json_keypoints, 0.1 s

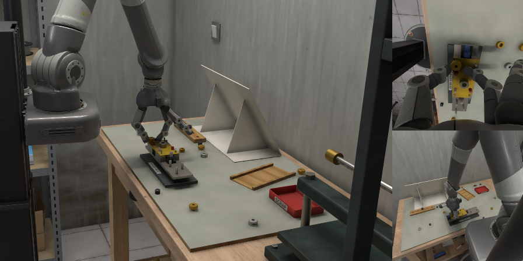R 362 197 107, 0 1 -100, 99 14 0, 26, tips 0 -26 176, 30 123 159, 0 24 178, -30 125 157. Base. Camera 55 -1498 707, 25 91 -32, 97 -25 3
{"arm": {"points": [362.4, 196.3, 226.6, 339.5, 194.1, 106.6, 385.3, 200.3, 106.6], "thumb": [0.0, -25.9, 176.4], "index": [30.3, 122.8, 158.8], "middle": [0.0, 23.6, 177.9], "ring": [-30.3, 124.5, 157.1]}, "base": [0.0, 0.0, 0.000]}

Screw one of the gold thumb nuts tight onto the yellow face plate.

{"arm": {"points": [360.0, 201.9, 226.5, 337.3, 199.8, 106.5, 382.7, 205.9, 106.5], "thumb": [0.0, -25.3, 176.2], "index": [30.3, 125.0, 157.2], "middle": [0.0, 24.2, 178.5], "ring": [-30.3, 124.9, 157.3]}}
